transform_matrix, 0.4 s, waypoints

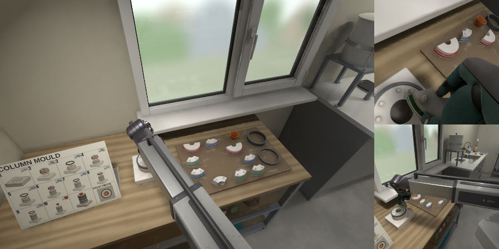R 493 596 165, -14 27 -95, 82 -51 -27, 5, tips 16 27 122, 16 63 122, 7 32 70, -8 29 64, -17 31 57. Base. Camera 30 207 883, 68 29 -68, 40 -92 0
matrix: 0.560 0.816 -0.143 0.493 0.815 -0.512 0.270 0.596 0.147 -0.268 -0.952 0.165; gripper: 0.005; thumb: 0.016 0.027 0.122; index: 0.016 0.063 0.122; middle: 0.007 0.032 0.070; ring: -0.008 0.029 0.064; little: -0.017 0.031 0.057
base: 0.000 0.000 0.000

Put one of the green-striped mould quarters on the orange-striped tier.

matrix: 0.772 0.632 -0.072 0.469 0.621 -0.724 0.299 0.654 0.137 -0.276 -0.951 0.155; gripper: 0.000; thumb: 0.018 0.040 0.118; index: 0.016 0.056 0.120; ring: -0.008 0.029 0.063; little: -0.016 0.031 0.058
